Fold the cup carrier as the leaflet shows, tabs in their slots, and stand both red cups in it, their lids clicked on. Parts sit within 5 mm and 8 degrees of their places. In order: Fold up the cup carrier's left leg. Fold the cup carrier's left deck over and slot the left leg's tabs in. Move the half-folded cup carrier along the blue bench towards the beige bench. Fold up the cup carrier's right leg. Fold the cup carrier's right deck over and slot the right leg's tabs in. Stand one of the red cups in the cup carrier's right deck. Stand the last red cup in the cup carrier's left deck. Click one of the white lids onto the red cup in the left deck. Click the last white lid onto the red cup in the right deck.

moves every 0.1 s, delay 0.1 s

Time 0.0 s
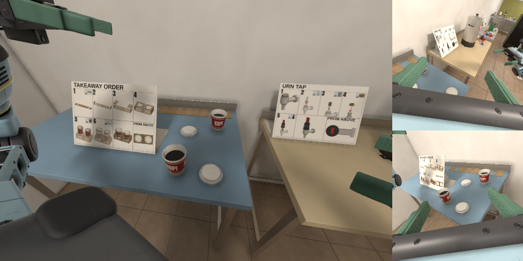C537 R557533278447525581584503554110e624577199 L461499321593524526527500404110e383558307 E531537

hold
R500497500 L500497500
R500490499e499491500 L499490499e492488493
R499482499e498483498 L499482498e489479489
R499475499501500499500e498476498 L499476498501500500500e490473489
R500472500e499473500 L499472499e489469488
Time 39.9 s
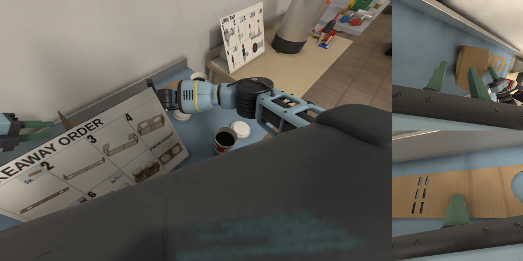C559 R440627368441565548563500578000e543570319 L371603313526576559558438553041e361542206 E481559

L522511521503500497500
R502511500 L524497523504500496500
L527496525504500495500
L527498526505500495500
L526503525505500495500
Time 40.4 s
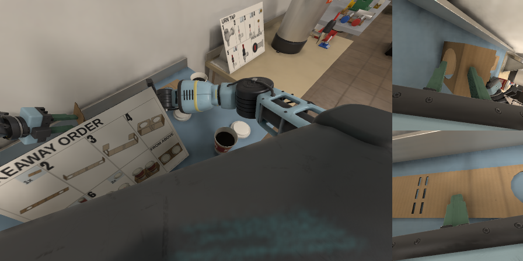C559 R440628368441565548563500577000e543570319 L384604326532569565553430548041e363545217 E481559

L526507525505500495500
L525512524503500496500
L522515521
L518515517
L513513512
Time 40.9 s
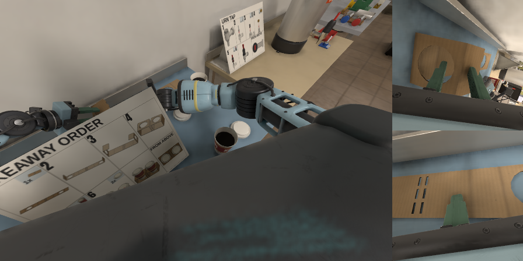C559 R440628368441565548563500578000e543570319 L397610338535564568549426545041e366549229 E481559

L506508507
hold
hold
hold
hold
L501503502e501497503
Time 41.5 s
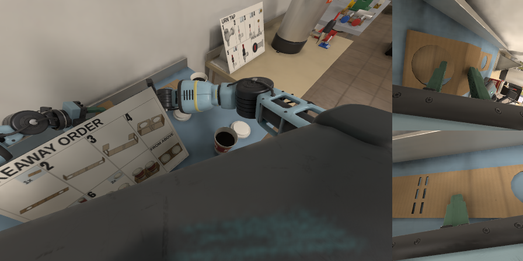C559 R440628368441565548563500577000e543570319 L399612339535564568549426545041e367550231 E481559

L503504504
hold
hold
hold
L499501501500500500472
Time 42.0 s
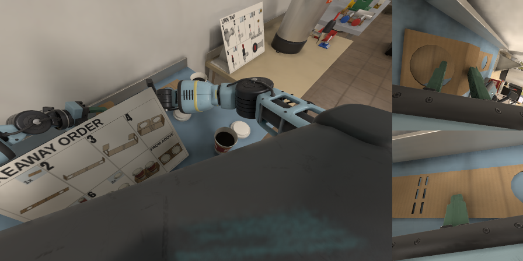C559 R440628368441565548563500578000e543570319 L400613340535564568549426545041e367549233 E481559

hold
hold
hold
L500501501499500501500
L503500503497500503500
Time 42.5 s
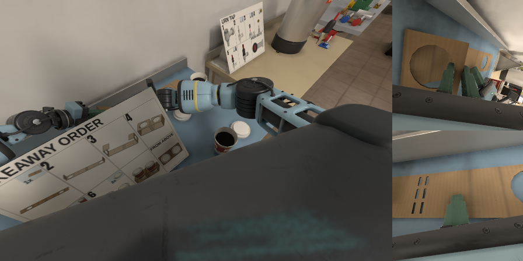C559 R440628368441565548563500577000e543570319 L400613340535564568549426545015e367549233 E481559

L506498506494501506497
L509497509490501510500
L511496512488500513500
L512497514488500514500
L513498515488500513500
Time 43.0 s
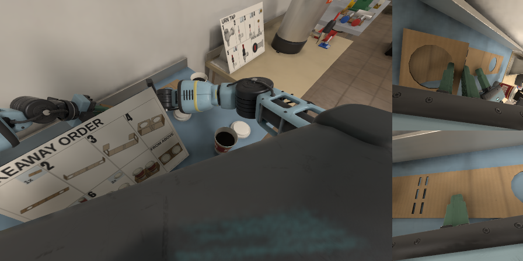C559 R440628368441565548563500577000e543570319 L404611344523579557561443555015e374538246 E481559

L514501515488500513500
L514503516488500514500e532486538
L512505514488500514500
L511506513488500514500
L509506511488500513500
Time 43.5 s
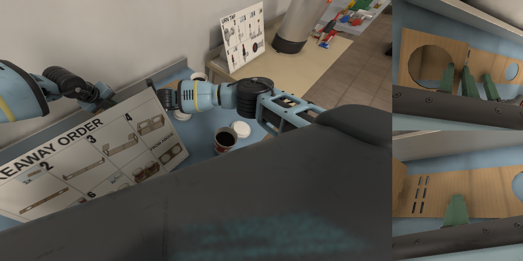C559 R440627368441565548563500578000e543570319 L412612350501593536571474565015e391532265 E481559

L508506510488500513500
L507505508490500511500
L505504507493500508500
L502502504
hold
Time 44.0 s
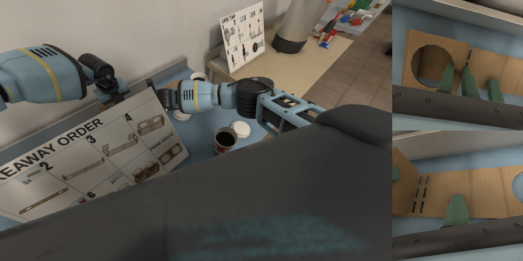C559 R440628368441565548563500578000e543570319 L416614354483597520574499567016e405534275 E481559

L500501501
L500501501
L500501501499500501497
hold
L500503501500499500500
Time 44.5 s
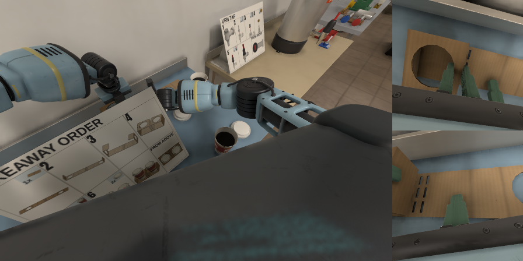C559 R440628368441565548563500578000e543570319 L416614354482597519574500567015e405534275 E481559

L501505502
L501506502500500500500
L501506502
L500506501
L499506500
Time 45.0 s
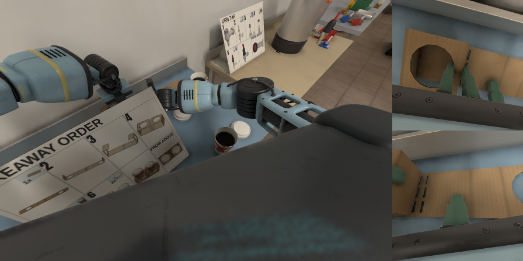C559 R440628368441565548563500578000e543570319 L416616355482597519574500567016e406536276 E481559

L499506500
L500506500
L499506500
hold
hold
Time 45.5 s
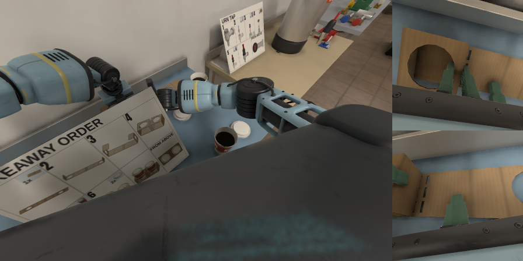C559 R440628368441565548563500578000e543570319 L416618355482596520574499567015e406536276 E481559

R509494499 L500503500499500500492
R519476498 L500502501
R530458499e538474515 L500501501
R540454497e547470514
R545454497e551471509
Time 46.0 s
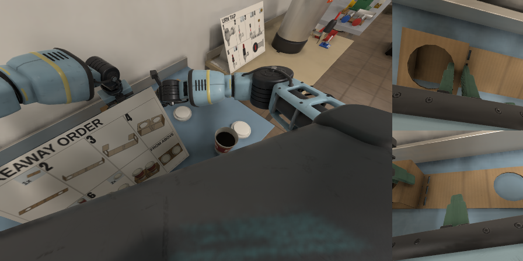C559 R453613366442566548563500577000e559561324 L416618355483596520574500567015e406536276 E481559

R547457496499501500500e550473505 L500499499
R549459496499502499500e550473501 L500491500
R552463495498504498500e548475497 L500480500
R555466494497507498500e548477492 L500467500500500500504
R558472493496509497500e547480488 L500461500
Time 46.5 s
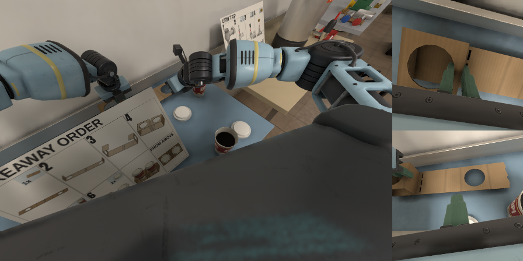C559 R481591363446568550568501573000e586547324 L416609355482596519574500567015e405531275 E481559

R560475493495510496500e545481485 L500457501
R561478493494511496500e544482482 L500458500
R561478492494512496500 L500458500
R561477492495512495500 L502458502
R562477492495512495500 L510463508500502500500
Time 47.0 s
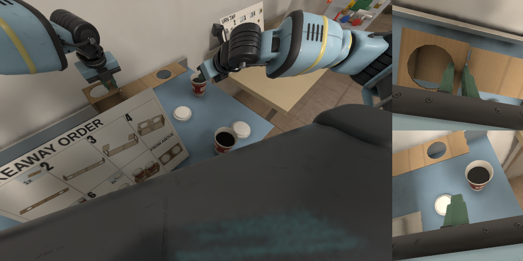C559 R513579359462576552582502557000e609539314 L417586355483597519574500567015e405519272 E481559

R562478491494512495500 L520469514500504500500
R562477492494512496500 L528481520500506500500
R560478492495511496500 L533490523500507500500
R550482493496509496500 L529497520500506500500
R537486495497507497500 L521498515500504500500
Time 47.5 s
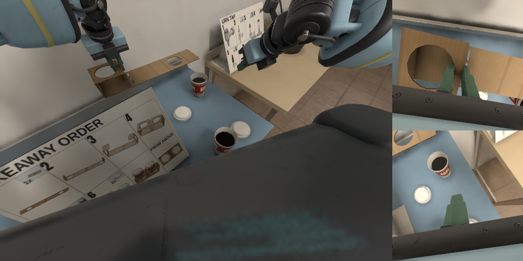C559 R545567354477583551592501540000e627536298 L431576365485597521581500559015e420520279 E481559

R520492497498504498500 L510500508500502500500
L503501503
hold
hold
hold
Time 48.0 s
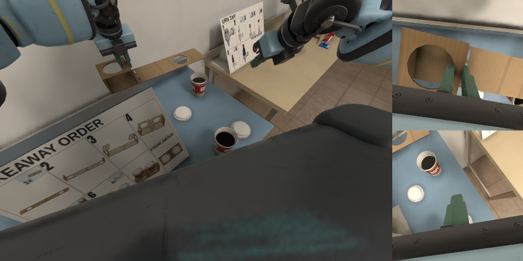C559 R550565353480584550593500536000e629536295 L434575367485597521582500557015e425522281 E481559

hold
R500500499 L500499500
R501500499 L500499499
R501500499
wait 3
B500499500
B499497501
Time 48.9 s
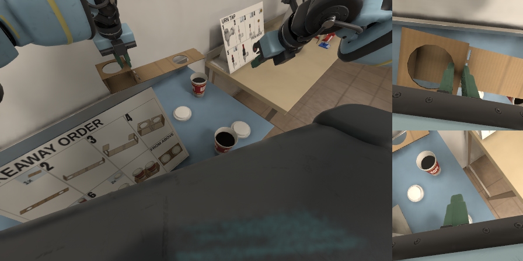C559 R550565353480584550593500536000e630536295 L434575367485597521582500557015e425521281 E481559

B499493502
B499489503
B498486504
B497482505
B497479506
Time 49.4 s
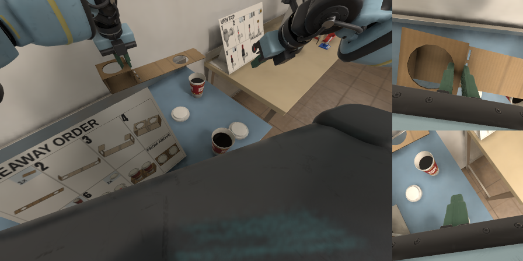C559 R550565353480584550593500536000e631536295 L434575367485597521582500557015e426522280 E481559

B496476507
B496474508
B496471509
B496469509
B495467509
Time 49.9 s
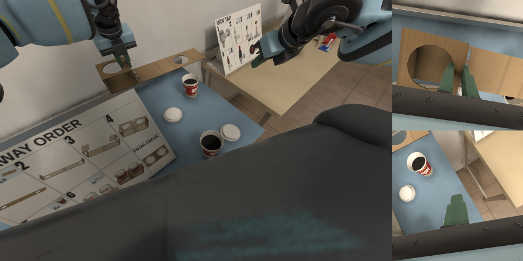C559 R550565353480584550593500536000e631536296 L434575367485597521582500557015e426522281 E481559

B495465510
B495464511
B495463511
B494462511
B494462511
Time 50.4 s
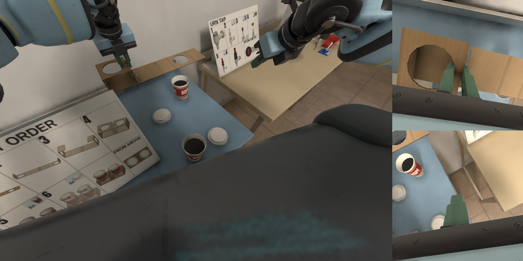C559 R550565353480584550593500536000e631536296 L434575367485597521582500557015e427522280 E481559

B494462511
B495463511
B495463511
B495464510
B495466510
